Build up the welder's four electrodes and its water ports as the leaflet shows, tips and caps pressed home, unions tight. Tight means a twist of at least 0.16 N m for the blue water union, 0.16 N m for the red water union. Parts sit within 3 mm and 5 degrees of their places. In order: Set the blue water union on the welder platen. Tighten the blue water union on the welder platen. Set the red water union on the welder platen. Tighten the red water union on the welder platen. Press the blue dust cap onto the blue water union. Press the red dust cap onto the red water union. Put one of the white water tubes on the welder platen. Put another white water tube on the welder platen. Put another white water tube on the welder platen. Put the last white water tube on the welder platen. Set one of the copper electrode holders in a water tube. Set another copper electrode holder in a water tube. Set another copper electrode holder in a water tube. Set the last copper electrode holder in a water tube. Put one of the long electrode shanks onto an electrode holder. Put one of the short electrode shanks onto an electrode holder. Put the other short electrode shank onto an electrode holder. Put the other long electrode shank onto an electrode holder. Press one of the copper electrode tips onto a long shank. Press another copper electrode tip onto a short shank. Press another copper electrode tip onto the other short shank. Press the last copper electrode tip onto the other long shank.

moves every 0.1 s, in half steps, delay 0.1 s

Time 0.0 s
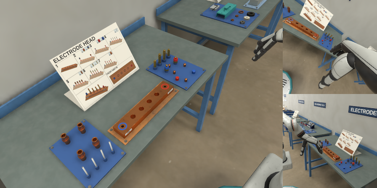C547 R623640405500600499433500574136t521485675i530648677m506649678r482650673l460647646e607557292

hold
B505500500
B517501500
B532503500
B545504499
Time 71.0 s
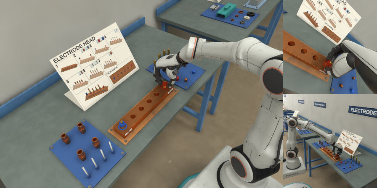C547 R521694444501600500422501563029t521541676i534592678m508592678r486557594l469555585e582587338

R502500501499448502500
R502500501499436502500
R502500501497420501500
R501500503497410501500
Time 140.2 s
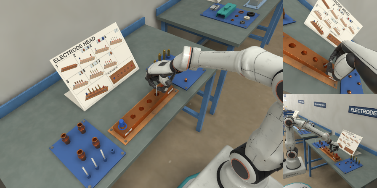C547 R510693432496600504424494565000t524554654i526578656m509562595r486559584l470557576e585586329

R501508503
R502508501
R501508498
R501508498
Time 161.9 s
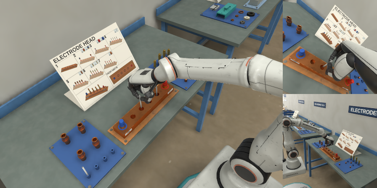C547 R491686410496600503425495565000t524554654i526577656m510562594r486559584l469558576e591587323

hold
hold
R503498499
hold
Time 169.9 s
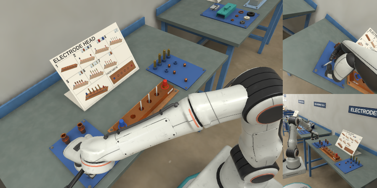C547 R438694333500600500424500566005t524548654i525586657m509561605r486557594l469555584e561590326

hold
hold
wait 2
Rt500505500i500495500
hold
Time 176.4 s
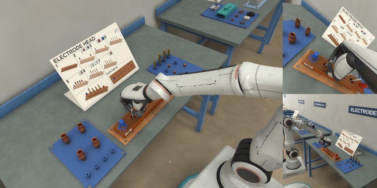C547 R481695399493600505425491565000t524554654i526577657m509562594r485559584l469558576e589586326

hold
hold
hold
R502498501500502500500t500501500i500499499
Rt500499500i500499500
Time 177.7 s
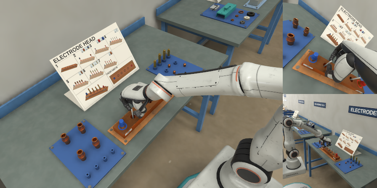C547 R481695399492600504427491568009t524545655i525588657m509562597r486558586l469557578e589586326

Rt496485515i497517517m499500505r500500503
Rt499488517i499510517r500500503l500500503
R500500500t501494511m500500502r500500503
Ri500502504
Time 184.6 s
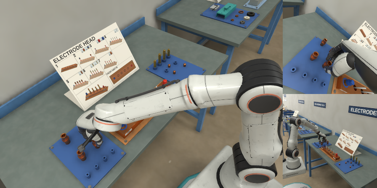C547 R441696365500600500426500567022t522545677i534589678m509588678r486557594l470555585e563589332

R503498499500502500500t500505500i500496500m500495500
R503498499500504500500t500499500i500495500m500499500
Rt500506498i499498499m500497498r500500499l500500499
R503500499500504500500t501511496i499496498m500495497r500500496l501500496
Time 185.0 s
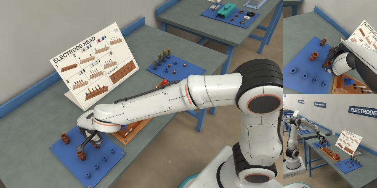C547 R441695365500600500427500569018t521545677i534585678m509585679r486557594l470555585e563589332

R502496501t501517495i499495498m500493497
R503474502i499494498r500500496l501501496
R509448505t501514496r500500496l501501496
R522424518m499492497r500500496
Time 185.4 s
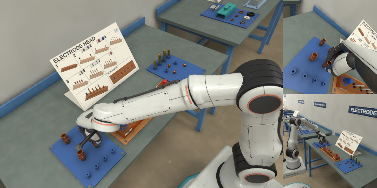C547 R442693365500600500428500570015t522549676i534586678m509585678r486557589l470556580e563589332

R537414532r500501496l501501497
R550418548500498500500r500501496l500501497
R561432557
R567446563500498500500r499501496l500501497
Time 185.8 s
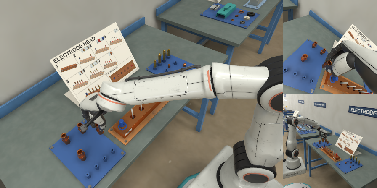C547 R450676373500600500428500569015t522548676i534585678m509585678r486558584l470557576e574587331

R571452568500498500500
R573462569
R574468570501498498500r500502498l500501498
R576472571
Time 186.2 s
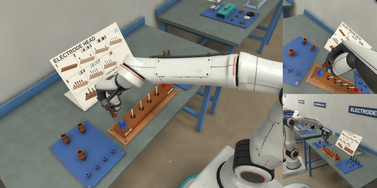C547 R465667388499600500427500568015t522548676i534585678m509585678r486558581l469558574e586586328

R576476571
R577480573501498498500
R577482573
R577486573
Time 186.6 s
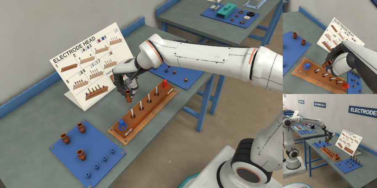C547 R481663403499600500426500567015t522548676i534585678m509585678r486560580l469559572e592587324

R577490573501500498500
R578492572501498498500
R578494572
R573498569
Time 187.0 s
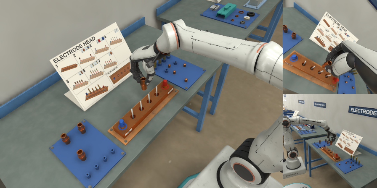C547 R497661419499600499425500566015t522548676i534585678m509585678r486560580l469559572e591587321

R568504565
R546514543501500498500
R526520523
R511514509
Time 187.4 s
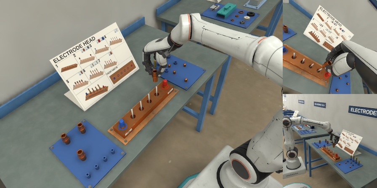C547 R509663431499600499425500566015t522548676i534585678m509585678r486560580l469559572e588586323

hold
hold
hold
R501498498
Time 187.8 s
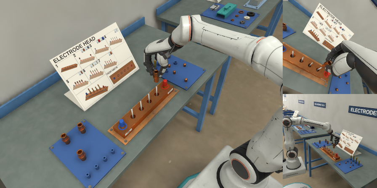C547 R510664432500600500425500566015t522548676i534585678m509585678r486560580l469559572e588586324

hold
R501500498
hold
R501498498
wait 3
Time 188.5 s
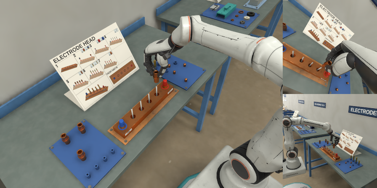C547 R510665432500600500425500566015t522548676i534585678m509585678r486560580l469559572e588586324

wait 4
R501512498502500501500
R503528499
R503534499502500501500
R503530499
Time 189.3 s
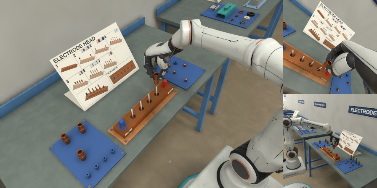C547 R510669431500600501425499566015t522548676i534585678m509585678r486560580l469559572e588586324

R501526498t500513496i499493498m500492496r499501499
R501524498
R501526498
R503532499
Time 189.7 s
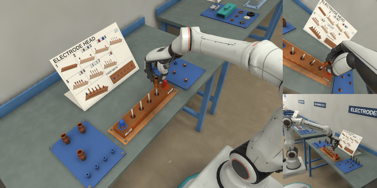C547 R510675431499600501425499566015t521548676i534585678m509584678r485561579l469559572e588586325

R502534501
R501534498
R501530498
R503524499
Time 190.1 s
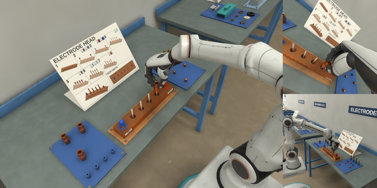C547 R510683431499600501425499566015t521548676i534585678m509584678r485561579l469559572e586586327

R503514499
R500506500
hold
hold
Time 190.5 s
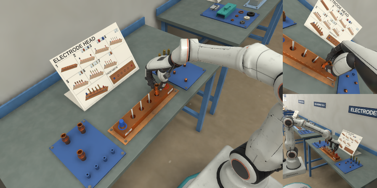C547 R510686431499600501425499566015t521548676i534585678m509584678r485561579l469559572e586586328

hold
R503498499
hold
hold
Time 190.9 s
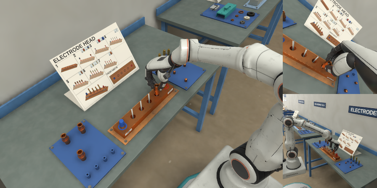C547 R510686431499600501425499566015t521548676i534585678m509584678r485561579l469559572e586586328

hold
R501500498499500502500
R500502500
R502506501
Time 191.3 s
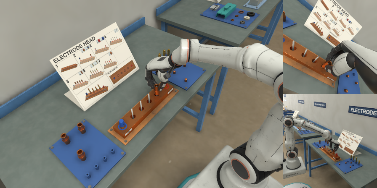C547 R510687431498600500425499566015t521548676i534585678m509584678r485561579l469559572e586586328

R502506501
R501508498
R501510498
R501514498
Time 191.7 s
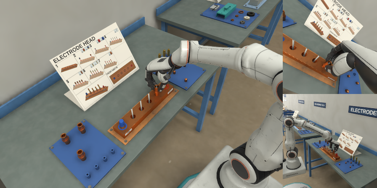C547 R510689431499600500425499566015t521548676i534585678m509584678r485561579l469559572e585586329

R503516499
R503514499t502513497i498494498r500501500
R500512500
R500510500
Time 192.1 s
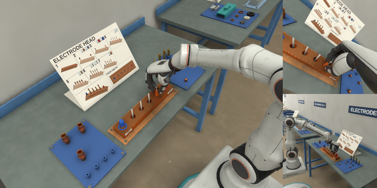C547 R510692431498600500425499566015t522548676i534585678m509584678r486561579l469559572e585586330

R501506498
R503500499
hold
hold
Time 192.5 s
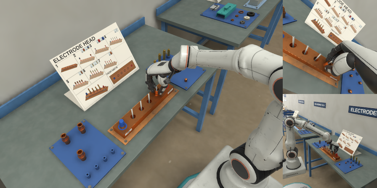C547 R510694431498600500425499566015t522548677i533585678m509584678r486561579l469559572e584586331

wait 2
R501502498t500507498i499497499m500496499
R501502498500502500500t500499500i500499500m500499500
R501502498498504499500i500501500m500501500
Rt500498500i500502500m500502500
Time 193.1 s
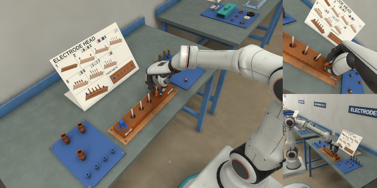C547 R510694431499600500425499566017t522547677i534586678m509585678r486561579l469559572e584586331

R501502498500504500500t500498500i500502500m500502500
R501496498t500497500i500503500m500503500
R501476498t500494500i500507500m500507500r500498505l501498505
R502456501m500508499l500498505
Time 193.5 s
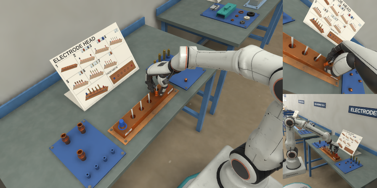C547 R510694431499600500427499568023t522544677i534589678m509588678r486561579l469559572e584586330

R500440500i500503500m500505500r500497510l501497508
R493438496m500501500r500499506l501498506
R465452481r500500505l500500504
R434468466m500499500r500500503l500500502
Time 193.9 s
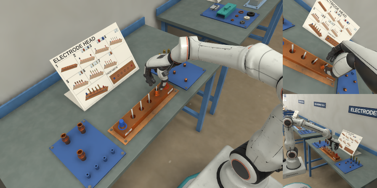C547 R509682431498600500427499568033t522540677i534593678m509594678r486558589l470556581e587586327

R415482455r500500503l501500503
R408488450l501500502
R408492450499498502500r500499502l501500502
R407492452
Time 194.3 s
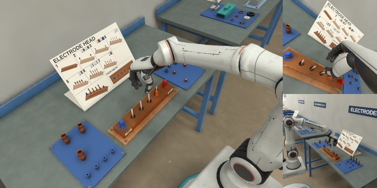C547 R491678421500600500427499568032t522540677i534593678m509594678r486558592l470556584e586586328

R407496452499498502500r500499501
R408498450499498502500
R408500450499498502500
R408500450
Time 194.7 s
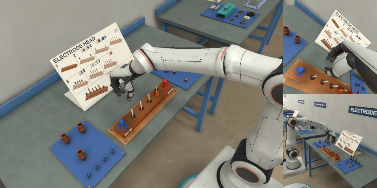C547 R470677410500600500426500567032t522540677i534593678m509593678r486557594l470556584e580586332

R409502453499498502500
R409504453
R407506452499498502500
R408506450
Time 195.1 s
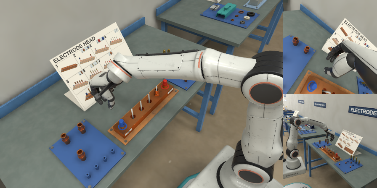C547 R450678400501600500426501567032t522540677i534593678m509593678r486557594l470556584e570588337

R410508451501498503500
R412512452
R417518456
R428524460499498502500
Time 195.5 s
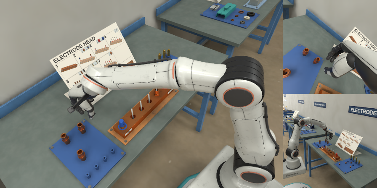C547 R430681389501600500425501566032t522540677i534593678m509593678r486557594l470556584e555592339

R455530474
R480532490
R497518498
hold
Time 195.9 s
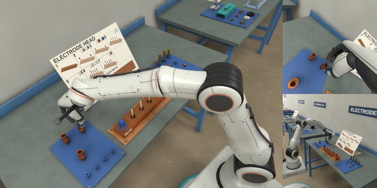C547 R421688385501600500424501565032t522540677i534593678m509593678r486557594l470556584e546597340

hold
hold
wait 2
R503496502
hold
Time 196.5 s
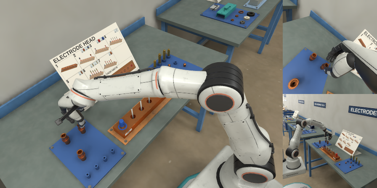C547 R421688384500600500424500565032t522540677i534593678m509593678r486557594l470556584e546597340

hold
R504498500
hold
hold
hold
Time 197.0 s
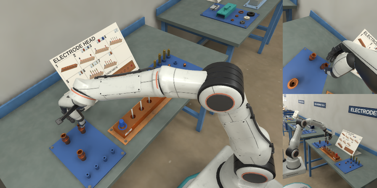C547 R421688385500600500424500565032t522540677i534593678m509593678r486557594l470556584e546596340

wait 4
R504510500
R504522500
R504530500
R503528499
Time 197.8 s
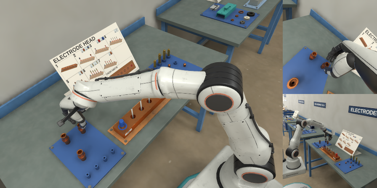C547 R421691385501600500424500565032t522540677i534593678m509593678r486557594l470556584e545597340

R503522499
R503514499
hold
hold
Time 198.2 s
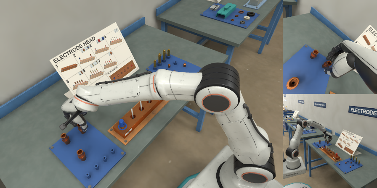C547 R421696385500600500424500565032t522540677i534593678m509593678r486557594l470556584e544597340

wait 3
R504498500500502500500t500506500i500496500m500495500
hold
R503498499500504500500i500495500m500495500
Rt500505500i500495500m500495500
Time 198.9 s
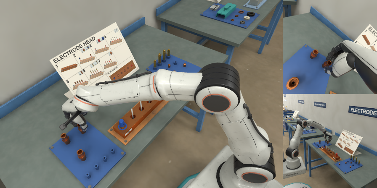C547 R422696385501600500425500566025t522544677i534590678m509590678r486557594l470556584e544597340

R503498499500502500500t500504500i500495500m500495500
R503498499500504500500t500501500i500495500m500495500
Rt500502500i500499500m500499500
R503498499500502500500t500507498i499497499m500498499r500500499l500500499
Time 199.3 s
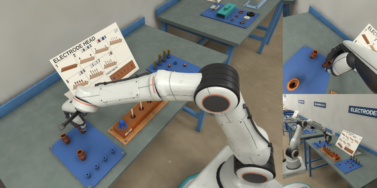C547 R422696385501600500427501568018t522546677i534586678m509585678r486557594l470556584e544598340

R503498499500504500500t501514496i499495498m500496498r500500496l500500496
R503494499t501517495i499493498m500493497l501501496
R504472500t501515495i499493497r500500496l501501496
R510446504t501515495i498491497m499492496r500500496l501501496
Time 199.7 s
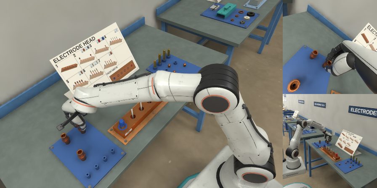C547 R422696385501600500428501570016t521548677i534586678m509585678r486557590l470556581e544598340

R527420510r500500496
R547412520t502515496r500501496l500501497
R565416528500498500500m500493497r500501496l500501497
R576430533500496500500
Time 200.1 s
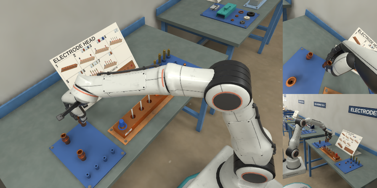C547 R427681387500600500428500570015t521549676i534586678m508584677r486557586l470557577e551594339

R587442538r500501496l500501497
R593450539
R595460540498498499500
R596468543r499502498l500501499
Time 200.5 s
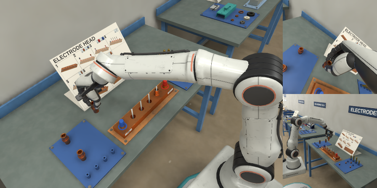C547 R444669395499600500427499569015t522549677i534586678m509584677r486558581l469559573e567589336

R599472545501498498500
R600476543501498498500
R599482542499498497500
R599486545499498497500
